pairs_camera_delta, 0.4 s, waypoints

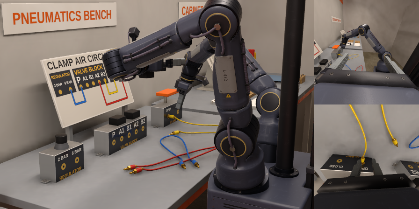R 103 3 2073, -26 91 31, -28 23 -93, 31. L 27 -134 1380, 61 -11 79, 80 9 -60, 110. Base. Camera 587, 0 -97 -23

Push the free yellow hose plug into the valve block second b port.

R: position x=+15 y=+6 z=-48 rotation rx=-0.4 ry=-16.4 rz=-3.4 | L: position x=+0 y=+0 z=+0 rotation rx=+0.0 ry=+0.0 rz=+0.0 | base forward=+0 left=+0 turn_left=+0.0
